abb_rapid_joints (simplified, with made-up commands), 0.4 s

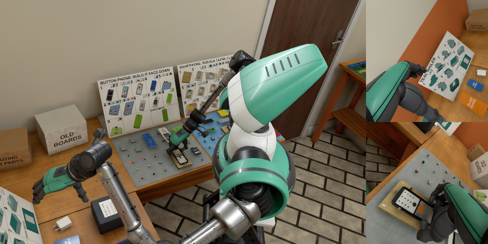R joints 51 95 -112 109 19 5 40, 240 -393 841, -1 -1 -100, 83 56 -2, 25, tips 17 19 107, 17 75 108, 6 44 73, -10 40 64, -21 39 58. L joints 63 41 -23 99 48 -106 25, 530 276 1293, 0 0 -100, -100 0 0, 96, tips 15 12 123, 21 -106 124, 4 -106 125, -13 -107 122, -28 -104 102. Torso joints 407. Base. Camera 237 854 2098, 0 -76 -64, -99 -9 11
T_ROB_R: MoveAbsJ [50.6,95.0,-111.5,109.0,18.6,5.2,40.1], v10, fine, tool0;
T_ROB_R: g_MoveTo 25.0;
T_ROB_R: Set_thumb [16.5,19.2,106.9];
T_ROB_R: Set_index [16.9,74.8,107.8];
T_ROB_R: Set_middle [6.1,43.6,73.3];
T_ROB_R: Set_ring [-9.6,40.3,64.4];
T_ROB_R: Set_little [-20.9,38.8,58.1];
T_ROB_L: MoveAbsJ [63.1,41.5,-23.4,99.4,48.3,-105.6,24.7], v10, fine, tool0;
T_ROB_L: g_MoveTo 96.0;
T_ROB_L: Set_thumb [15.1,12.0,123.1];
T_ROB_L: Set_index [21.1,-105.7,124.2];
T_ROB_L: Set_middle [4.0,-106.2,125.3];
T_ROB_L: Set_ring [-12.5,-106.9,121.5];
T_ROB_L: Set_little [-28.1,-104.4,102.2];
Set_torso [406.6];
Set_base [0.0,0.0,0.0];

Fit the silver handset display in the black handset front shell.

T_ROB_R: MoveAbsJ [45.9,96.1,-106.3,110.2,14.2,5.1,44.7], v60, fine, tool0;
T_ROB_R: g_MoveTo 25.2;
T_ROB_R: Set_thumb [16.5,19.8,107.0];
T_ROB_R: Set_index [16.9,74.8,107.7];
T_ROB_R: Set_middle [6.1,43.6,74.4];
T_ROB_R: Set_ring [-9.6,40.3,66.3];
T_ROB_R: Set_little [-21.2,38.8,59.4];
Set_base [0.0,0.2,0.0];
